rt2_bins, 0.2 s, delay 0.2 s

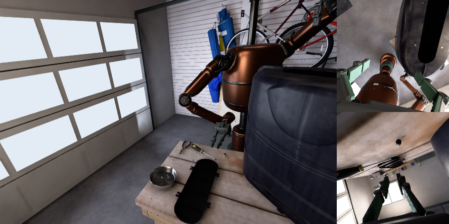R 323 -440 1039, 65 -70 -30, 75 65 12, 27. L 510 -15 1671, 0 0 -100, 0 -100 0, 138. Camera 1146 -848 1656, -91 14 -38, 19 98 -10

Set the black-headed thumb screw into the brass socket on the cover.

0 122 150 113 121 131 141 205 128 128 128 128 128 128 0
